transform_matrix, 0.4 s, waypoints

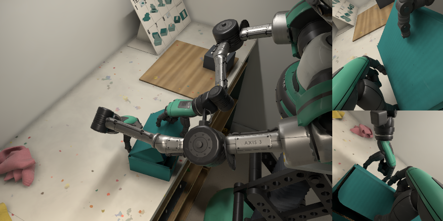R 414 25 149, 21 -2 -98, 97 -11 21, 47, tips 15 5 124, 15 89 126, 7 44 74, -10 40 66, -21 39 59. L 538 39 68, -17 2 -98, 11 99 0, 47, tips 14 -5 124, 15 -90 125, 6 -43 74, -9 -40 66, -22 -39 60. Base. Camera 297 708 906, 14 -70 -70, -98 -22 2
right matrix: 0.108 0.972 0.210 0.414 0.994 -0.105 -0.025 0.025 -0.002 0.211 -0.977 0.149; gripper: 0.047; thumb: 0.015 0.005 0.124; index: 0.015 0.089 0.126; middle: 0.007 0.044 0.074; ring: -0.010 0.040 0.066; little: -0.021 0.039 0.059
left matrix: -0.979 0.107 -0.172 0.538 0.104 0.994 0.023 0.039 0.174 0.005 -0.985 0.068; gripper: 0.047; thumb: 0.014 -0.005 0.124; index: 0.015 -0.090 0.125; middle: 0.006 -0.043 0.074; ring: -0.009 -0.040 0.066; little: -0.022 -0.039 0.060
base: 0.000 0.000 0.000

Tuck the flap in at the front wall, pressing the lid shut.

right matrix: 0.107 0.955 0.276 0.431 0.994 -0.103 -0.030 0.022 0.000 0.278 -0.961 0.126; gripper: 0.048; thumb: 0.015 0.004 0.124
left matrix: -0.979 0.107 -0.172 0.538 0.105 0.994 0.023 0.038 0.173 0.004 -0.985 0.065; thumb: 0.015 -0.005 0.124; index: 0.015 -0.089 0.125; little: -0.021 -0.039 0.060
